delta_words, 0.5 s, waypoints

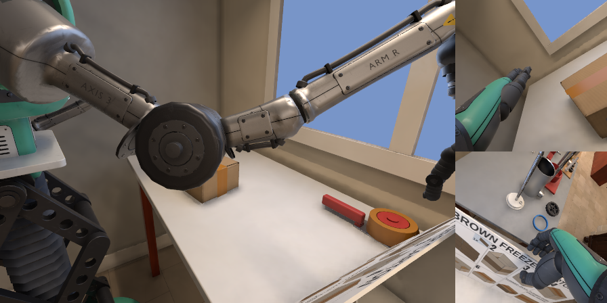R 279 156 232, -15 95 27, 45 31 -84, 43, tips 15 18 124, 21 76 125, 4 75 125, -13 76 122, -28 79 109. L -295 234 905, 33 89 30, -65 45 -61, 30, tips 55 -104 74, 27 -143 96, 5 -154 102, -18 -145 97, -40 -123 85. Base. Camera 435, 0 34 94, 100 -1 0

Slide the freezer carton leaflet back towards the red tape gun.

R left 1 down 24 tipaway 0 close 12t501511499i499493499m500497500r500498500l500497500 L right 0 open 1t500500500i500499500r500500500l500499499 B500500500
